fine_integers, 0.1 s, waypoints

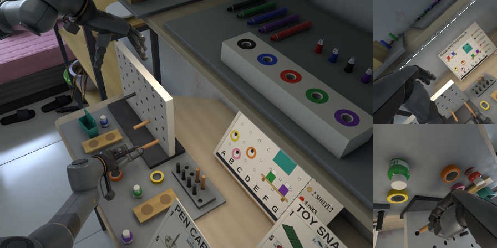R 632 -63 93, 99 15 -3, -12 63 -77, 1, tips 17 37 123, 24 52 124, 6 57 125, -14 43 57. L 631 -37 432, 0 0 -100, -100 0 0, 96, tips 17 13 122, 29 -106 123, 6 -107 125, -18 -107 121. Camera 476 -727 921, 30 62 -73, 90 -44 0
63169,-6281,9278,-7981,14159,-5555,121,1693,3677,12326,2393,5201,12403,560,5694,12465,-1353,4258,5671,63050,-3749,43235,22224,-22199,-8,9600,1686,1263,12196,2906,-10596,12349,560,-10688,12460,-1799,-10704,12098

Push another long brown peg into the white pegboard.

63287,-6258,9261,-7976,14177,-5545,0,1636,4509,12077,2393,5076,12329,560,4971,12139,-1345,4267,5673,63024,-3725,43250,22263,-22162,-6,9600,1686,1263,12196,2906,-10596,12349,560,-10688,12460,-1799,-10704,12098
